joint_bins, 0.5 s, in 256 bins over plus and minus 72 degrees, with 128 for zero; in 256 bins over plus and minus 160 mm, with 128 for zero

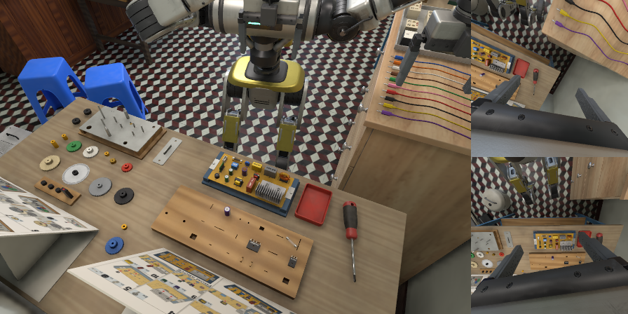R joints 107 0 -61 97 -67 115 -73, 275 46 318, 0 0 -100, 0 100 0, 110. L joints -9 126 28 94 127 -102 20, 364 380 339, 0 0 -100, 0 100 0, 110. Torso joints 365. Base. Camera 892 125 673, -61 -17 -77, -24 97 -2

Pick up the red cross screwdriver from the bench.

128 128 128 128 128 128 128 255 128 128 128 128 128 128 128 255 128 146 128 128
